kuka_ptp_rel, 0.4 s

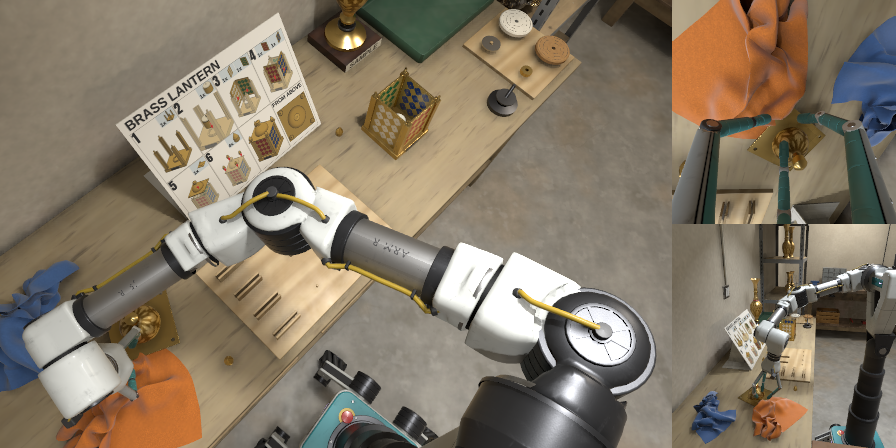R joints 75 -1 -98 67 -117 75 -87, 550 153 844, 25 -5 -97, 92 -32 25, 45, tips 0 -29 200, 26 15 200, -25 14 199. Torso joints 449. Base. Camera 231 21 1808, 16 -34 -93, -80 -60 9

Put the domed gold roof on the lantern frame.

PTP_REL {A1 -0.45, A2 -0.31, A3 -0.53, A4 -0.46, A5 -0.68, A6 -0.56, A7 0.13}
